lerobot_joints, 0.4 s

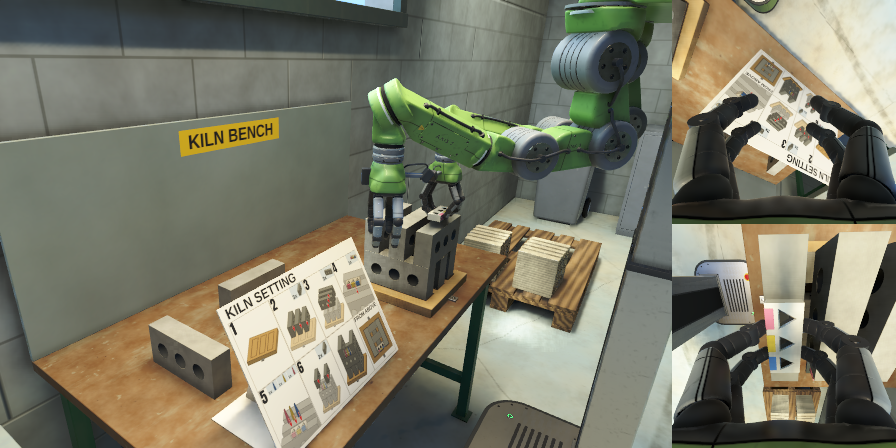R joints -39 -18 85 36 47 -129 85, 404 72 264, -1 0 -100, 100 2 -1, 31, tips 18 -23 146, 18 25 146, -18 24 146, -18 -23 146. L joints 48 -20 91 43 116 152 16, 355 501 344, 0 0 -100, -60 80 0, 57, tips 19 36 146, 18 -37 147, -18 -36 147, -18 36 147. Torso joints 834. Base. Camera -46 1249 681, 53 -77 -35, -82 -58 3
{"right_j1.pos": -39.4, "right_j2.pos": -18.4, "right_j3.pos": 84.7, "right_j4.pos": 36.1, "right_j5.pos": 47.1, "right_j6.pos": -129.1, "right_j7.pos": 84.9, "right_grip.pos": 25, "right_thumb_x.pos": 18.0, "right_thumb_y.pos": -22.6, "right_thumb_z.pos": 145.9, "right_index_x.pos": 18.4, "right_index_y.pos": 24.6, "right_index_z.pos": 146.1, "right_middle_x.pos": -18.4, "right_middle_y.pos": 24.1, "right_middle_z.pos": 145.9, "right_ring_x.pos": -18.4, "right_ring_y.pos": -23.2, "right_ring_z.pos": 146.0, "left_j1.pos": 47.7, "left_j2.pos": -19.8, "left_j3.pos": 91.3, "left_j4.pos": 42.9, "left_j5.pos": 116.5, "left_j6.pos": 151.9, "left_j7.pos": 15.6, "left_grip.pos": 45, "left_thumb_x.pos": 18.5, "left_thumb_y.pos": 36.5, "left_thumb_z.pos": 146.2, "left_index_x.pos": 18.4, "left_index_y.pos": -36.6, "left_index_z.pos": 146.9, "left_middle_x.pos": -18.4, "left_middle_y.pos": -36.3, "left_middle_z.pos": 146.7, "left_ring_x.pos": -18.4, "left_ring_y.pos": 36.3, "left_ring_z.pos": 147.0, "t1.pos": 833.7, "forward.pos": 0.0, "left.pos": 0.0, "turn_left.pos": 0.0}

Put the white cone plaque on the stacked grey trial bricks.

{"right_j1.pos": -39.4, "right_j2.pos": -18.7, "right_j3.pos": 84.6, "right_j4.pos": 36.5, "right_j5.pos": 46.5, "right_j6.pos": -128.8, "right_j7.pos": 84.7, "right_grip.pos": 13, "right_thumb_x.pos": 17.6, "right_thumb_y.pos": 4.5, "right_thumb_z.pos": 133.9, "right_index_x.pos": 19.4, "right_index_y.pos": -14.3, "right_index_z.pos": 127.1, "right_middle_x.pos": -17.4, "right_middle_y.pos": -13.9, "right_middle_z.pos": 126.9, "right_ring_x.pos": -17.4, "right_ring_y.pos": 13.8, "right_ring_z.pos": 127.9, "left_j1.pos": 47.7, "left_j2.pos": -19.8, "left_j3.pos": 91.3, "left_j4.pos": 43.0, "left_j5.pos": 116.5, "left_j6.pos": 151.9, "left_j7.pos": 15.7, "left_grip.pos": 45, "left_thumb_x.pos": 18.5, "left_thumb_y.pos": 36.4, "left_thumb_z.pos": 146.2, "left_index_x.pos": 18.4, "left_index_y.pos": -36.5, "left_index_z.pos": 146.9, "left_middle_x.pos": -18.4, "left_middle_y.pos": -36.2, "left_middle_z.pos": 146.7, "left_ring_x.pos": -18.4, "left_ring_y.pos": 35.3, "left_ring_z.pos": 146.4, "t1.pos": 833.7, "forward.pos": 0.0, "left.pos": -0.1, "turn_left.pos": 0.0}
